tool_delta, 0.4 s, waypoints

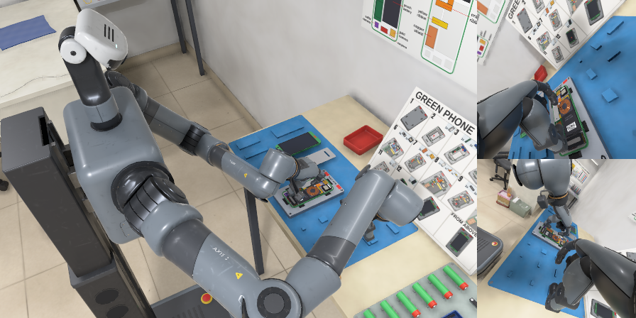R 204 871 645, -1 100 0, -27 0 96, 23, tips 17 19 108, 26 74 109, 6 44 75, -13 40 66. L 92 933 842, -10 97 21, -82 4 -58, 23, tips 17 -19 108, 26 -73 109, 6 -43 74, -13 -40 67. Base. Camera 981, -7 69 72, 99 11 0

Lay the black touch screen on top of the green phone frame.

R500500500500500500501t500500500i500500500m500500499r500500500 L500499498500500500505t500504507i500493509m500500500r500500500 B500500500
